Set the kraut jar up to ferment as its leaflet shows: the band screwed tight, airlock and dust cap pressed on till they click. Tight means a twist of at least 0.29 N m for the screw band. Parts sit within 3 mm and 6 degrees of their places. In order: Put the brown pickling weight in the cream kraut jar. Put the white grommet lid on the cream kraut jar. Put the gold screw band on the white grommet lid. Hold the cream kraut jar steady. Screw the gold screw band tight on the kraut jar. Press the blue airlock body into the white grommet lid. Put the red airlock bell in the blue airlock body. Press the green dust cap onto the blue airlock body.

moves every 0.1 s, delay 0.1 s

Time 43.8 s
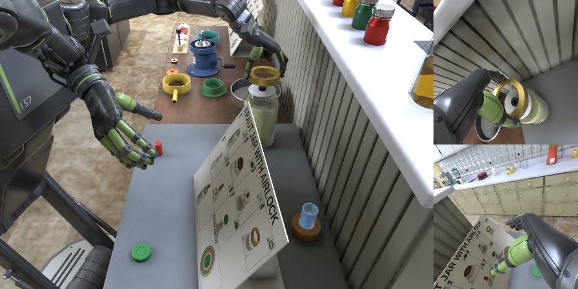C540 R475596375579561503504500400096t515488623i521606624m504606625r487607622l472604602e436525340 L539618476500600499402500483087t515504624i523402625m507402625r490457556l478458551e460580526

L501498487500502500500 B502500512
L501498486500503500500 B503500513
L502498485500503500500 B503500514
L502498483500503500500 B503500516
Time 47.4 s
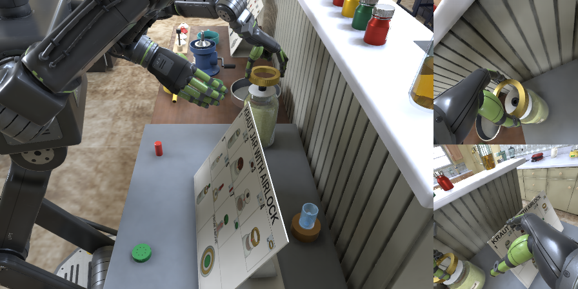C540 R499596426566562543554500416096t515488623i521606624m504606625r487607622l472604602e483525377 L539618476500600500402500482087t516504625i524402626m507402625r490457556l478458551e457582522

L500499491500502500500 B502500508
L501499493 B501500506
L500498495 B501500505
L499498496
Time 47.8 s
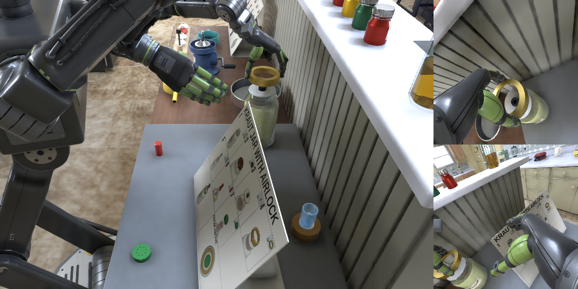C540 R499596429565562544556500417096t515488623i521606624m504606625r487607622l472604602e484525379 L539618476499600500402499482087t516504625i524402626m507402625r490457556l478458551e457582521

L499498497500501499500
hold
hold
hold
Rt500498499i500503498m500501499 Lt500477501
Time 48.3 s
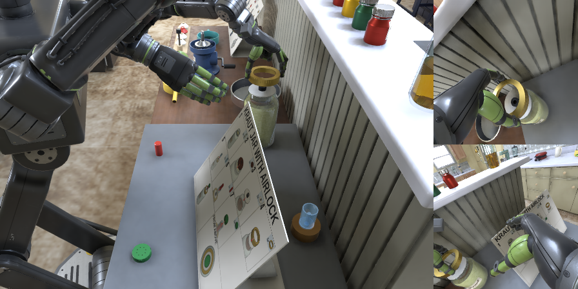C540 R499596429565561545556500417096t515488623i521606624m504606625r487607622l472604602e485525380 L539618476500600500401500483087t516504625i524402626m507402625r490457556l478458551e457582521

Rt500491496i500511495m500507497r500504498l500501499
Rt500484491i500517490m500512493r500511493l499507495
Rt501481487i500521485m500519487r500515490l499511492
Rt500485488i500515488m500513490r500515489l498518484
Ri500509491m500510491
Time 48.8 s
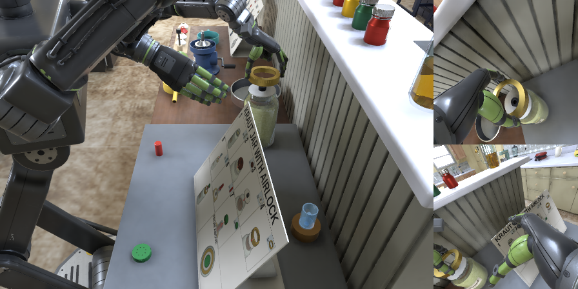C540 R499596429565561544556500417096t515472614i521621617m504619618r487617615l472609599e485525380 L539618476500600500401500483087t515504624i524402626m507402625r490457556l478458551e457582521

Rt498497496i500504495m500506495r500509493
Rl499504496
Rt500499499l499504496
R495504507l499504495 L499498499500499500500
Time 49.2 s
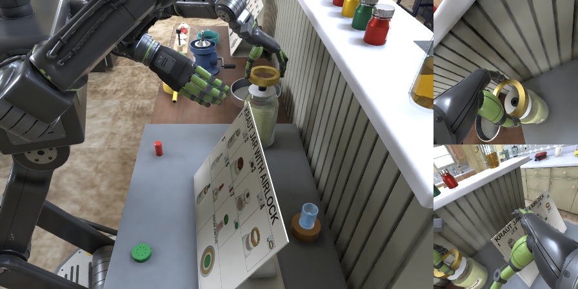C540 R499596429565561544556500417096t514464606i521630607m504630609r487630605l471621589e485525380 L539618476500600500402500483087t515504624i524402626m507402625r490457556l478458551e457582521

R491509516501500499500l499503496 L499498499500497500500
R490515526502500497500e502519535 L499499500500495500500
R490519533502499497500e510536538 L499499500500493500500
R492523534502499497500e515547535 L499500500501492500500
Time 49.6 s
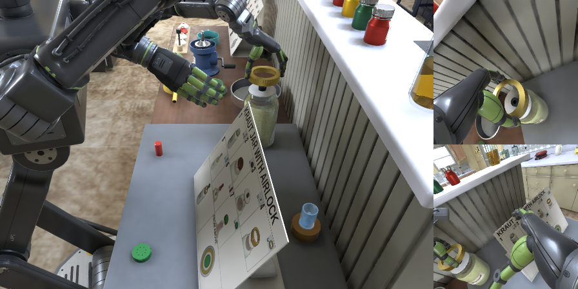C540 R497599434566560545556501417096t515464606i521630607m504630608r487631605l470623586e485529389 L539618476500600499402500480087t515504624i524402626m507402625r490457556l478458551e457582521

R494525532502499497500e512550531 L499499500501492500500
R497526528503499496500e506545526 L499501499500493500500
R499525525503499496500e501536522 L499500498500493500500
R501524522503499497500e498530519 L498499499501492500500
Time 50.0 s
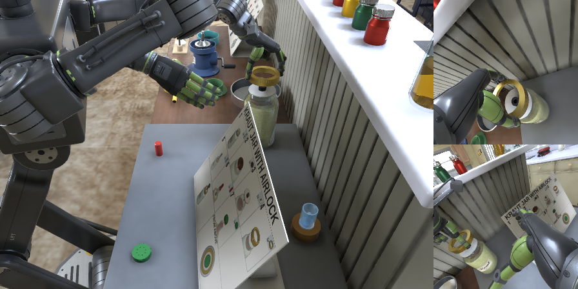C540 R495611450568556547557500418096t515463606i521630607m504630608r487631605l470623586e489549403 L539618476500600500405500468087t515504624i524402626m507402625r490457556l478458551e458582519

R502525520503499497500e498529516 L498499499501492500500
R504527517503499496500e498531514 L499500499500493500500
R506528514503500496500e498532511 L500501499500493500500
R511529510504500495500e501534504 L499501499500492500500
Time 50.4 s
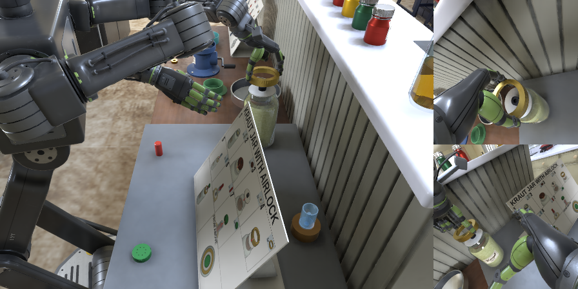C540 R496622459571550550558500418096t515463606i521630607m504630608r487631605l470623586e488562411 L539619476500600500410500457087t515504624i524402626m507402625r490457556l478458551e460582517

R515531506505499494500e504538499 L498501498500492500500
R521530502505499494500e506539491 L498500499501493500500
R527529500505500494500e506538488 L500500499501493500500
R530529500504500494500e505538485 L500503499500492500500
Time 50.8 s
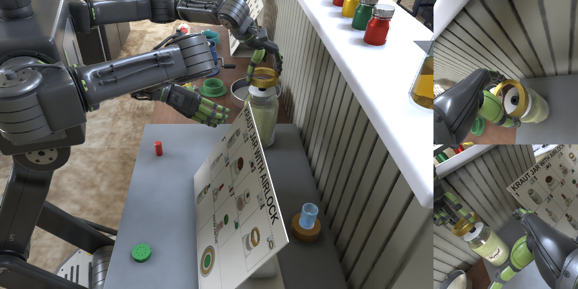C540 R503634463574541553558501418096t515463606i521630607m504630608r487631605l470623586e489577411 L539619477500600500415500447087t515504624i524402626m507402625r490457556l478458551e461583515

R530529501504500494500e502538485 L499504499500492500500
R528525504504500494500e499536487 L498504499500493500500
R528523507504500495500 L498506499500493500500
R525519509503500497500 L498505499500493500500
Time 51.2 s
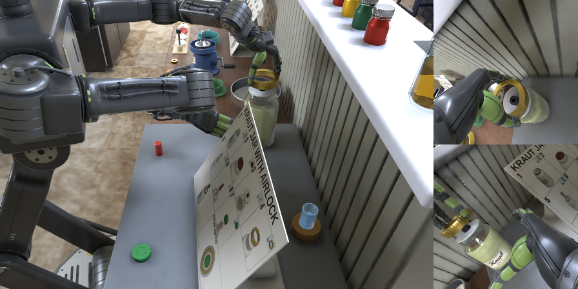C540 R516647465578531555558500418096t515463606i521630607m504630608r487631605l470623586e490594405 L539621477500600500422500438087t515504624i524402626m507402625r490457556l478458551e462583513

R523515509502500497500 L499503499500494500500t499477501i499514502
R518511507 L499503499501496500500
R512506504501499499500 L499503499501497500500
R506502501
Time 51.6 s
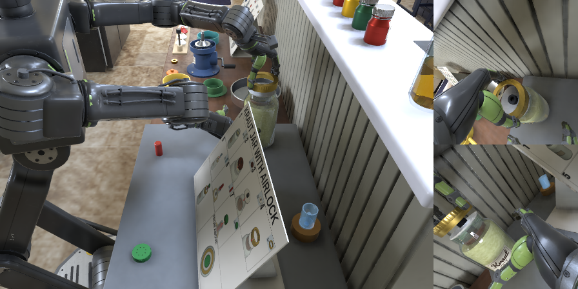C540 R526654469579525555557500418096t515463606i521630607m504630608r487631605l470623586e487600407 L539624477500600500427500431087t514504624i524402626m507402625r490457556l478458551e463584511

R502500499501500500500 L499499498
hold
hold
R502499501 Lt502477502m500511500
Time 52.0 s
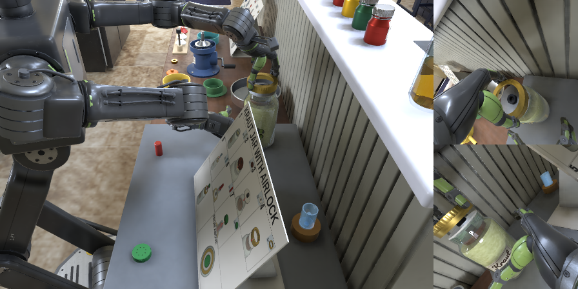C540 R528655470579524556558500418096t515463606i521630607m504630608r487631605l470623586e486600407 L539624477500600501428500430087t514504624i524402626m507402625r490457556l478458551e464585511

R506500503
R509502506
R511503507
R513502508
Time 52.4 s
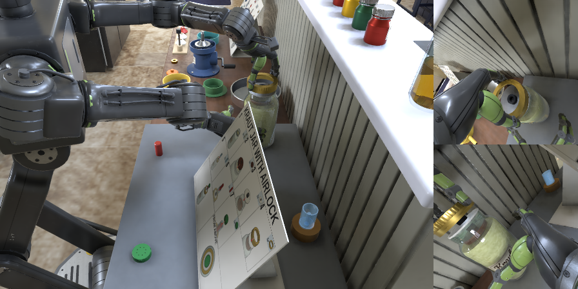C540 R531656471579524556558501418096t515463606i521630607m504630608r487631605l470623586e485601408 L539624477500600501428500430087t515505624i524402626m507402625r490457556l478458551e464585511

R513502508
R511502507
R509501505
R507500503
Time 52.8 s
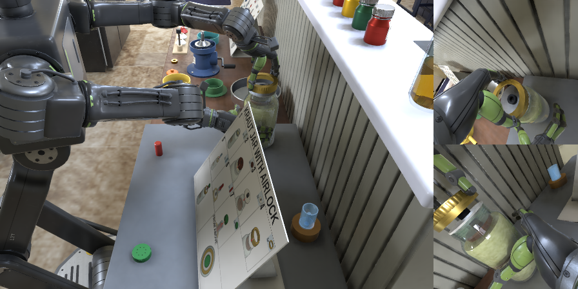C540 R536657475579524556558500418096t515463606i521630607m504630608r487631605l470623586e482603411 L539624477500600501428500430087t515505624i524402626m507402625r490457556l478458551e464585511

R504500501
hold
hold
hold
